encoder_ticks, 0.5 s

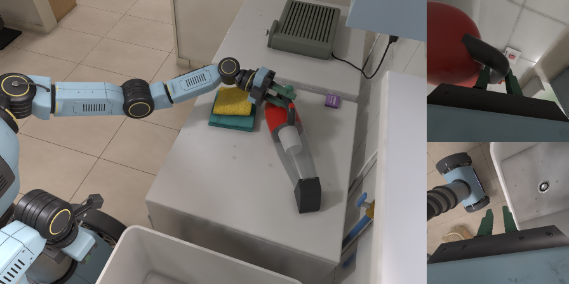R joints 110 24 -94 109 -71 88 2, 368 -51 113, -1 0 -100, 99 -14 -1, 22. L joints 62 34 12 37 71 -50 -149, 713 553 137, 98 -18 -12, 14 7 99, 32. Torso joints 171. Camera 724 -198 858, -19 58 -79, 94 33 1
3297,2323,978,3287,1237,3051,2070,22,2751,2430,2190,2471,2861,1485,349,32,171

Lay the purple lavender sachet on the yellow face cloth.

3297,2323,978,3288,1237,3051,2070,22,2747,2431,2185,2487,2852,1486,364,0,171
